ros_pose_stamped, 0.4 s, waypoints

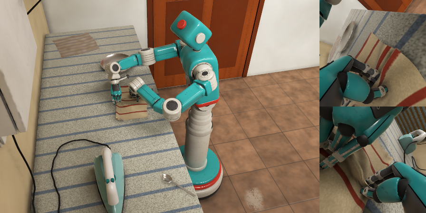R 455 16 11, 0 0 -100, -1 100 0, 1, tips 9 20 83, 14 31 82, 2 31 83, -8 28 81, -18 59 72. L 365 13 10, 0 0 -100, -1 100 0, 9, tips 10 -12 82, 14 -31 82, 3 -31 82, -8 -29 80, -18 -59 72. Camera 531 1180 994, -18 -73 -66, -97 23 1
right_pose: {position: {x: 0.4547, y: 0.0159, z: 0.0106}, orientation: {x: 0.003, y: -1.000, z: -0.001, w: 0.001}}
right_gripper: {position: 0.0006}
right_thumb: {thumb_x: 0.0093, thumb_y: 0.0203, thumb_z: 0.0831}
right_index: {index_x: 0.0138, index_y: 0.0310, index_z: 0.0822}
right_middle: {middle_x: 0.0023, middle_y: 0.0307, middle_z: 0.0831}
right_ring: {ring_x: -0.0082, ring_y: 0.0283, ring_z: 0.0805}
right_little: {little_x: -0.0179, little_y: 0.0589, little_z: 0.0716}
left_pose: {position: {x: 0.3648, y: 0.0133, z: 0.0097}, orientation: {x: -0.006, y: 1.000, z: -0.001, w: 0.001}}
left_gripper: {position: 0.0086}
left_thumb: {thumb_x: 0.0095, thumb_y: -0.0124, thumb_z: 0.0819}
left_index: {index_x: 0.0137, index_y: -0.0307, index_z: 0.0820}
left_middle: {middle_x: 0.0026, middle_y: -0.0309, middle_z: 0.0823}
left_ring: {ring_x: -0.0084, ring_y: -0.0286, ring_z: 0.0803}
left_little: {little_x: -0.0182, little_y: -0.0591, little_z: 0.0719}

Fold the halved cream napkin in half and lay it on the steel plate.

right_pose: {position: {x: 0.4549, y: 0.0166, z: 0.0074}, orientation: {x: 0.006, y: -1.000, z: -0.001, w: 0.001}}
right_gripper: {position: 0.0000}
right_thumb: {thumb_x: 0.0113, thumb_y: 0.0394, thumb_z: 0.0760}
right_index: {index_x: 0.0128, index_y: 0.0229, index_z: 0.0781}
right_middle: {middle_x: 0.0033, middle_y: 0.0265, middle_z: 0.0802}
right_ring: {ring_x: -0.0081, ring_y: 0.0288, ring_z: 0.0804}
right_little: {little_x: -0.0179, little_y: 0.0558, little_z: 0.0727}
left_pose: {position: {x: 0.3650, y: 0.0145, z: 0.0088}, orientation: {x: -0.008, y: 1.000, z: -0.001, w: 0.001}}
left_gripper: {position: 0.0000}
left_thumb: {thumb_x: 0.0107, thumb_y: -0.0304, thumb_z: 0.0778}
left_index: {index_x: 0.0128, index_y: -0.0239, index_z: 0.0788}
left_middle: {middle_x: 0.0027, middle_y: -0.0271, middle_z: 0.0802}
left_ring: {ring_x: -0.0084, ring_y: -0.0292, ring_z: 0.0803}
left_little: {little_x: -0.0182, little_y: -0.0581, little_z: 0.0719}
